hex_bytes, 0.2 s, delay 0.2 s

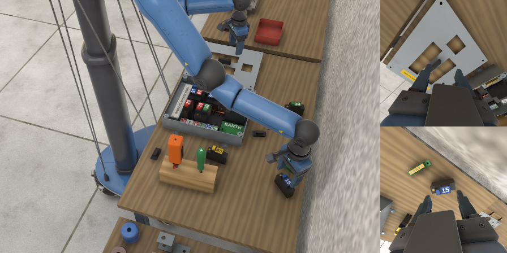R 321 1003 612, -1 100 0, 44 0 -90, 63. L 198 979 1244, 0 100 0, 33 0 -95, 60. Base. Camera 1102, 0 78 63, 100 0 0

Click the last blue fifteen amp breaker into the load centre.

7FF7FC8DA8008008005408008008008008008005C3800800800
